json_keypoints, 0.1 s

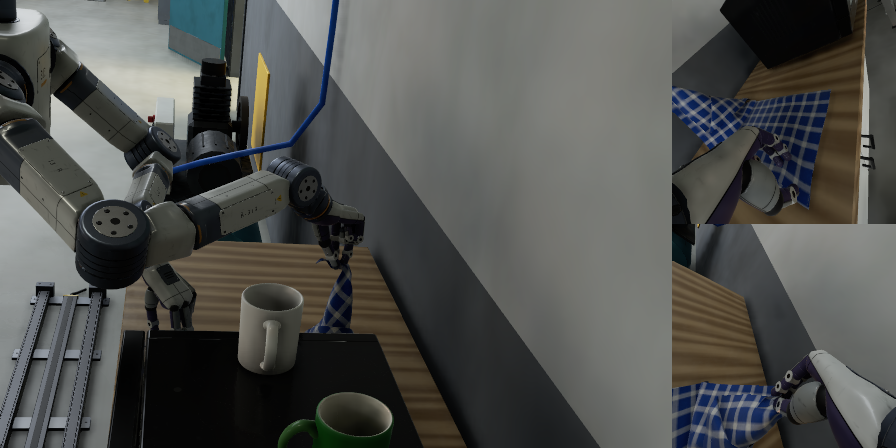R 662 -215 239, 26 -1 -97, 69 70 18, 0, tips 14 37 125, 25 48 125, 6 51 126, -11 43 56, -22 42 51. L 364 -149 34, 0 0 -100, -70 71 0, 32, tips 15 -23 124, 24 -70 125, 6 -70 125, -10 -40 66, -22 -39 59. Base. Camera 337 -1546 860, 21 90 -38, 98 -18 12
{"right": {"points": [631.2, -214.5, 355.3, 655.2, -222.2, 237.6, 669.0, -208.2, 241.1], "thumb": [13.8, 37.3, 125.2], "index": [24.8, 48.5, 125.2], "middle": [6.0, 51.1, 125.7], "ring": [-10.5, 42.7, 55.7], "little": [-22.1, 41.8, 51.0]}, "left": {"points": [363.6, -148.9, 154.4, 345.7, -130.7, 34.3, 382.2, -167.8, 34.5], "thumb": [15.1, -23.0, 123.9], "index": [23.8, -70.2, 125.0], "middle": [5.8, -70.0, 125.4], "ring": [-9.9, -39.8, 65.6], "little": [-21.7, -38.6, 59.5]}, "base": [0.0, 0.0, 0.000]}

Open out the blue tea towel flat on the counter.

{"right": {"points": [631.2, -214.7, 355.2, 655.2, -222.4, 237.5, 668.9, -208.3, 241.0], "thumb": [17.1, 59.2, 117.4], "index": [20.9, 38.9, 121.3], "middle": [5.5, 42.9, 121.5], "ring": [-10.7, 42.6, 55.7], "little": [-21.4, 41.3, 50.7]}, "left": {"points": [360.8, -147.3, 142.4, 342.7, -129.2, 22.3, 379.3, -166.3, 22.5], "thumb": [15.2, -22.9, 123.9], "index": [23.8, -69.4, 125.0], "middle": [5.8, -69.4, 124.9], "ring": [-10.0, -39.9, 65.9], "little": [-21.3, -38.9, 60.2]}, "base": [0.0, 0.1, 0.000]}
